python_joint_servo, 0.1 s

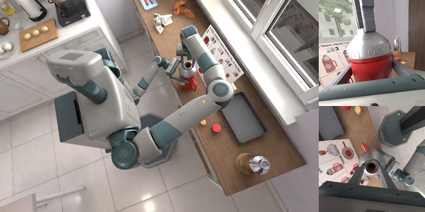R joints 92 -7 -92 85 -88 88 31, 518 183 274, 0 0 -100, -87 49 0, 52. L joints -3 -8 28 113 -98 81 -74, 533 164 167, 64 -77 0, -77 -64 0, 118. Torso joints 797. Base. Camera 268 -337 1174, -2 35 -94, 92 -35 -15
right.servo_j([1.605, -0.121, -1.606, 1.483, -1.538, 1.535, 0.545])
right.gripper.move(0.052)
left.servo_j([-0.051, -0.135, 0.491, 1.968, -1.714, 1.413, -1.285])
left.gripper.move(0.118)
torso.move(0.797)
base.move(0.000, 0.000, 0.000)

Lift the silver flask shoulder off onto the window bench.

right.servo_j([1.605, -0.122, -1.605, 1.482, -1.537, 1.537, 0.493])
right.gripper.move(0.042)
left.gripper.move(0.108)
